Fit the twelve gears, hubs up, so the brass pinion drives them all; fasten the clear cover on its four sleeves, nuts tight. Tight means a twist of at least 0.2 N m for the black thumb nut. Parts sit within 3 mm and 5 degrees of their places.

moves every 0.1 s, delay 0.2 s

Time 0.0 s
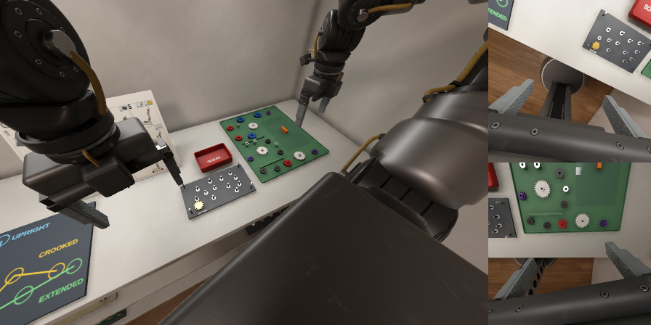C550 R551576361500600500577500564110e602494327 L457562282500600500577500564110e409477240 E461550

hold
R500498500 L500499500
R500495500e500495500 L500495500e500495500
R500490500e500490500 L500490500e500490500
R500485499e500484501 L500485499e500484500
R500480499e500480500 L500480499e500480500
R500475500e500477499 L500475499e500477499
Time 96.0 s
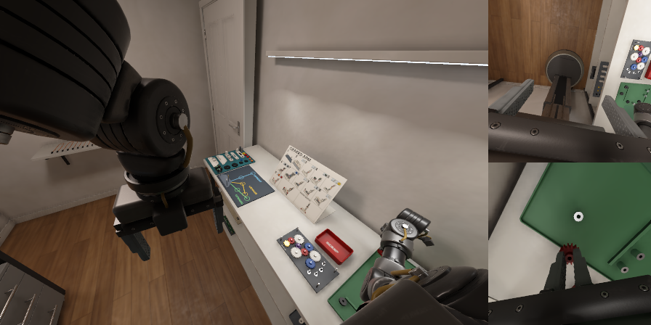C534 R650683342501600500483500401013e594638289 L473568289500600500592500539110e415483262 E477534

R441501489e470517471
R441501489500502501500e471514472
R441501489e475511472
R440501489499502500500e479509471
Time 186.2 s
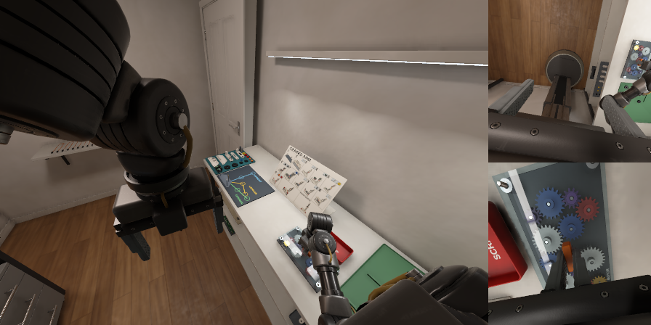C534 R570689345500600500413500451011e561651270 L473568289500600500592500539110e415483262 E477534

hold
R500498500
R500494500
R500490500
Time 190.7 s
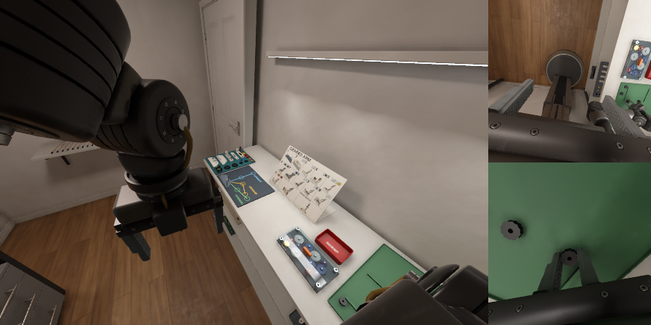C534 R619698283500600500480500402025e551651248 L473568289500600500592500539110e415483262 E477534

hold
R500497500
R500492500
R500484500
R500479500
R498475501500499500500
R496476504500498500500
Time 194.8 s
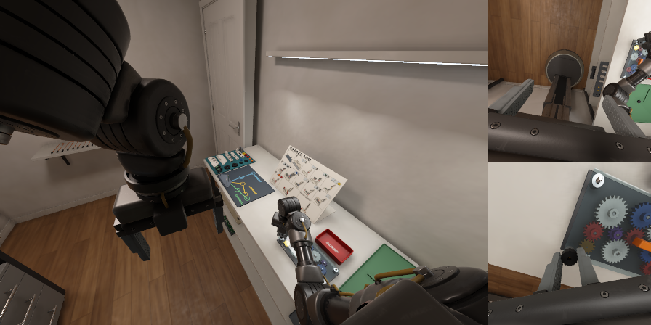C534 R545687363500600500589500454024e549646287 L473568289500600500592500539110e415483262 E477534

R500505500
R500505500
R500503500500501500500
R500501500500507500500
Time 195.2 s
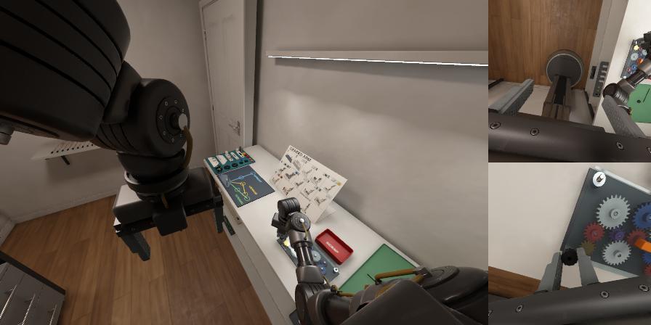C534 R545688363500600500589500454024e550646287 L473568289500600500592500539110e415483262 E477534

R500501500500515500500
R500501500500528500500
R500501500500539500500
R500501500500546500500
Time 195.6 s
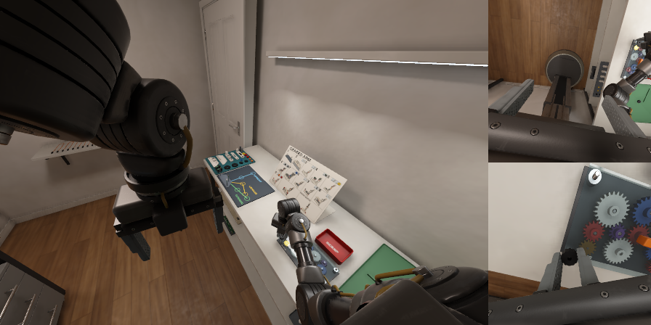C534 R545689363500600500584500445024e550647287 L473568289500600500592500539110e415483263 E477534

R501501500500545500500
R501501500500536500500
R501501500500524500500
R500501500500512500500
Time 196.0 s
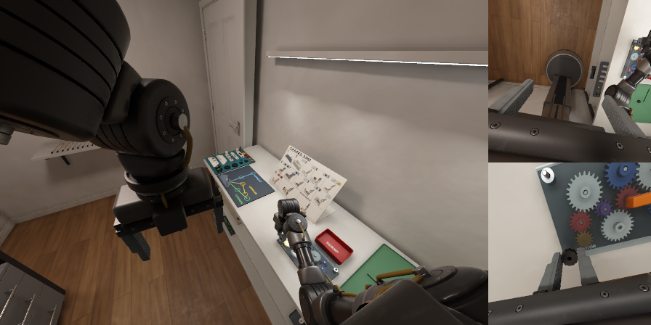C534 R545689363500600500540500408024e553647287 L473568289500600500592500539110e415483262 E477534

hold
hold
hold
R501501500500500500510
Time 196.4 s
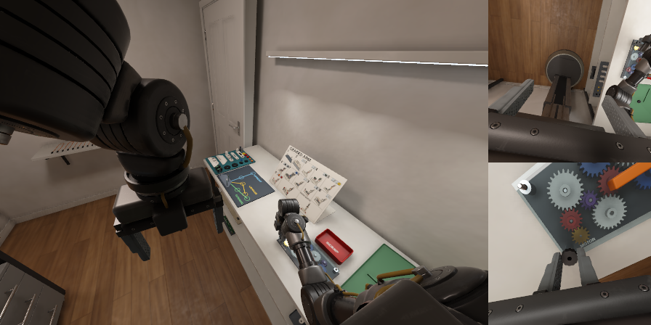C534 R545689363500600500519500402024e554647287 L473568289500600500592500539110e415483262 E477534

R501501500500500500504
hold
hold
hold
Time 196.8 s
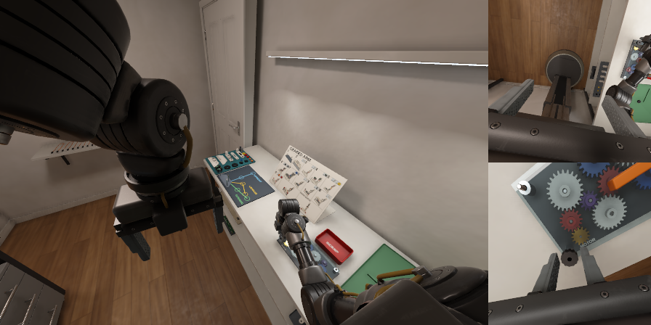C534 R545689363500600500519500402034e554647287 L473568289500600500592500539110e415483262 E477534

hold
R501500500
R507500500500498500500
R513501500500496500500
R511500503
R502500504500498500500
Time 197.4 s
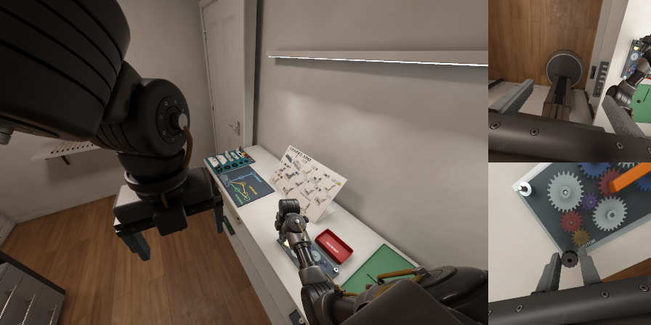C534 R546689363500600500520500402028e555647287 L473568289500600500592500539110e415483262 E477534

R486500501
R474500495
R477500493
R492500493
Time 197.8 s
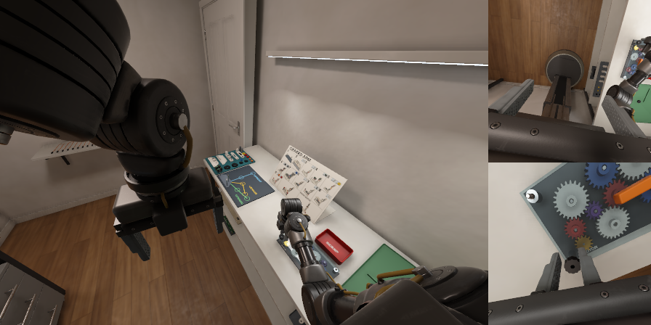C534 R548689364500600500523500403028e554647288 L473568289500600500592500539110e415483262 E477534

R514500498e500501496
R527500504
R523500507
R508499506
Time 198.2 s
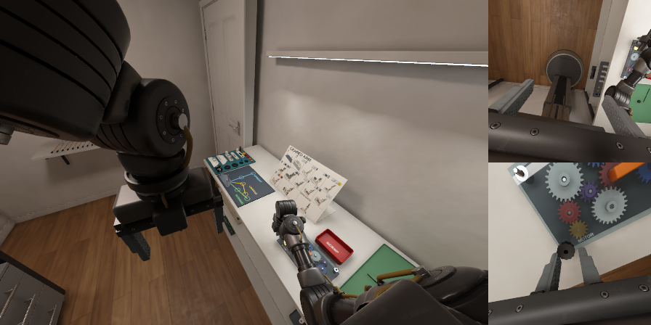C534 R542689362500600500523500403029e554647286 L473568289500600500592500539110e416483262 E477534

R486499501
R473499495
R477500492
R492500493
